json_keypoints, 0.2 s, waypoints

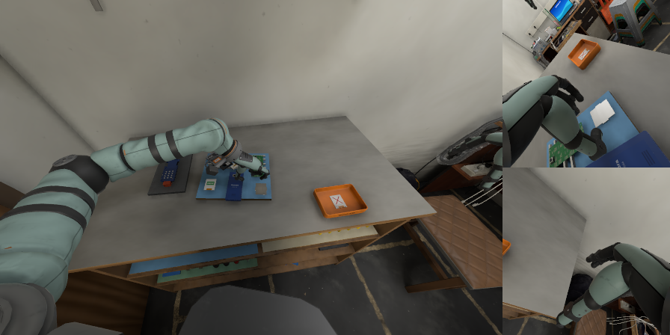R 460 -429 217, 0 0 -100, 100 0 0, 81, tips 13 -10 103, 18 89 104, 3 90 105. L 466 65 75, -3 -2 -100, -18 98 -2, 32, tips 13 -8 92, 13 -70 92, 5 -37 62. Base. Head 8 41. Camera 145 11 509, 65 11 -75, 15 -99 -2
{"right": {"points": [459.5, -429.4, 337.2, 409.8, -429.2, 217.0, 510.4, -429.1, 217.5], "thumb": [12.6, -10.3, 103.3], "index": [17.8, 89.0, 104.3], "middle": [3.4, 89.6, 105.3]}, "left": {"points": [469.6, 67.7, 194.8, 461.5, 90.5, 74.4, 471.1, 39.0, 75.3], "thumb": [12.7, -8.3, 91.8], "index": [12.8, -69.8, 92.1], "middle": [5.0, -36.9, 62.0]}, "base": [0.0, 0.0, 0.000], "head": [0.148, 0.718]}

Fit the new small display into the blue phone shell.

{"right": {"points": [460.3, -429.9, 337.0, 409.7, -429.7, 217.1, 510.3, -429.7, 216.9]}, "left": {"points": [471.7, 121.2, 193.7, 460.5, 143.2, 73.4, 471.8, 92.0, 74.4], "index": [12.7, -69.9, 92.1], "middle": [5.0, -36.9, 61.8]}, "base": [0.0, -0.5, -0.001], "head": [0.138, 0.717]}
